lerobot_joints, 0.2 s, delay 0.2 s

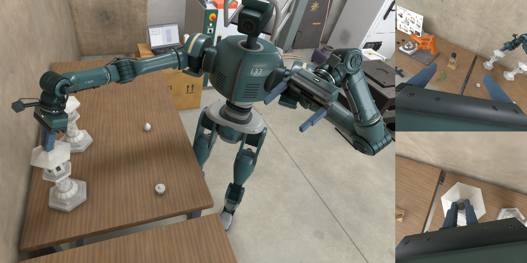R joints 83 39 -51 48 -126 88 18, 666 -444 1141, 38 -12 -92, -30 -95 0, 17. L joints 85 55 -28 121 -95 90 30, 435 199 1386, 74 -45 -50, -52 -85 -1, 110. Torso joints 481. Base. Camera 995 170 1770, -69 -24 -69, -41 90 10
{"right_j1.pos": 82.5, "right_j2.pos": 38.8, "right_j3.pos": -50.6, "right_j4.pos": 48.1, "right_j5.pos": -126.4, "right_j6.pos": 88.2, "right_j7.pos": 18.0, "right_grip.pos": 16, "left_j1.pos": 85.0, "left_j2.pos": 55.1, "left_j3.pos": -28.1, "left_j4.pos": 121.3, "left_j5.pos": -95.3, "left_j6.pos": 90.2, "left_j7.pos": 30.4, "left_grip.pos": 100, "t1.pos": 481.0, "forward.pos": 0.0, "left.pos": 0.0, "turn_left.pos": 0.0}

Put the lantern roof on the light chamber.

{"right_j1.pos": 82.5, "right_j2.pos": 38.4, "right_j3.pos": -50.9, "right_j4.pos": 47.0, "right_j5.pos": -126.6, "right_j6.pos": 87.2, "right_j7.pos": 17.4, "right_grip.pos": 0, "left_j1.pos": 84.9, "left_j2.pos": 55.3, "left_j3.pos": -27.9, "left_j4.pos": 121.4, "left_j5.pos": -95.1, "left_j6.pos": 90.2, "left_j7.pos": 30.4, "left_grip.pos": 100, "t1.pos": 481.2, "forward.pos": 0.0, "left.pos": 0.0, "turn_left.pos": 0.0}
